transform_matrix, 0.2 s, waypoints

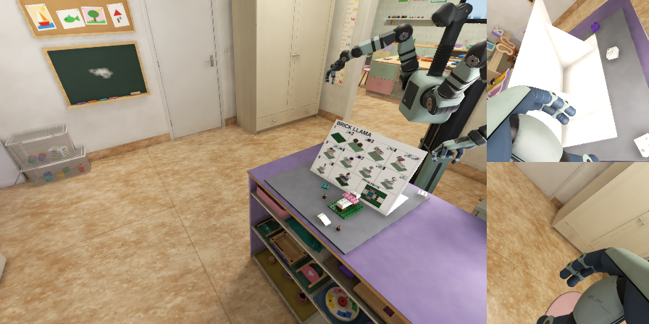R 523 -302 332, 0 0 -100, 50 -87 0, 47, tips 13 9 104, 20 69 105, 5 69 105, -8 34 55. L 107 472 223, 0 0 -100, -98 19 0, 49, tips 13 -8 104, 20 -70 105, 5 -69 106, -8 -34 55. Base. Camera 702 1430 752, 22 -81 -55, -97 -24 -3
right matrix: 0.868 0.496 -0.004 0.523 0.496 -0.868 -0.003 -0.302 -0.005 0.001 -1.000 0.332; gripper: 0.047; thumb: 0.013 0.009 0.104; index: 0.020 0.069 0.105; middle: 0.005 0.069 0.105; ring: -0.008 0.034 0.055
left matrix: -0.195 -0.981 0.001 0.107 -0.981 0.195 0.001 0.472 -0.002 -0.001 -1.000 0.223; gripper: 0.049; thumb: 0.013 -0.008 0.104; index: 0.020 -0.070 0.105; middle: 0.005 -0.069 0.106; ring: -0.008 -0.034 0.055
base: 0.000 0.000 0.000

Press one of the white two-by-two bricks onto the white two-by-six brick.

right matrix: 0.868 0.496 -0.004 0.523 0.496 -0.868 -0.004 -0.302 -0.005 0.001 -1.000 0.333
left matrix: -0.346 -0.938 0.000 0.109 -0.938 0.346 0.000 0.463 0.000 0.000 -1.000 0.172; thumb: 0.013 -0.008 0.105; middle: 0.005 -0.070 0.106; ring: -0.008 -0.034 0.056
